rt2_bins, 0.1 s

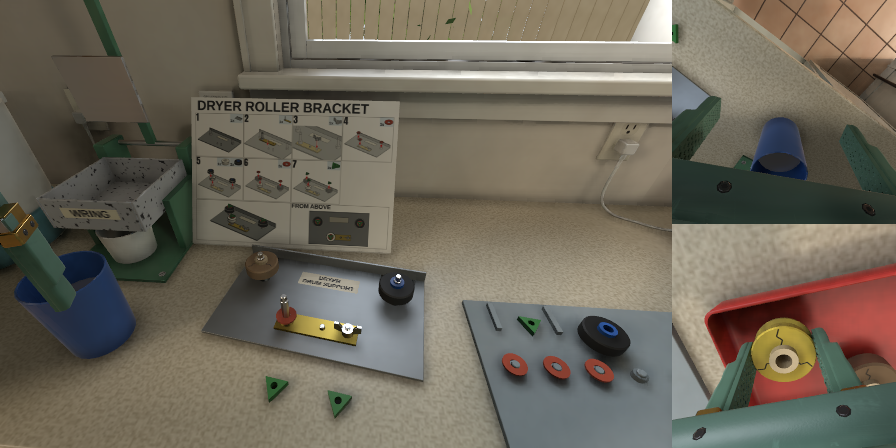R 140 -833 938, 0 0 -100, -36 -93 -1, 50. L 417 201 1125, 0 0 -100, 0 100 0, 110. Base. Head -18 36. Camera 174 -28 1329, 77 -25 -59, -31 -95 0

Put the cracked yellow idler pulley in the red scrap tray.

0 128 128 125 128 128 128 161 128 128 128 128 128 128 0 128 128 128 128 128
